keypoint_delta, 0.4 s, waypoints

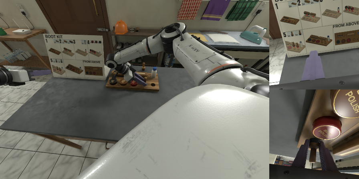R 66 436 448, 71 69 9, -13 0 99, 29. L -499 321 416, 8 54 84, 100 0 -9, 0. Base. Head -40 49. Camera 1275, 0 75 66, 100 0 0

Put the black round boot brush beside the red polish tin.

R500500500502501485498501515 L500500500 B500500500 E500500
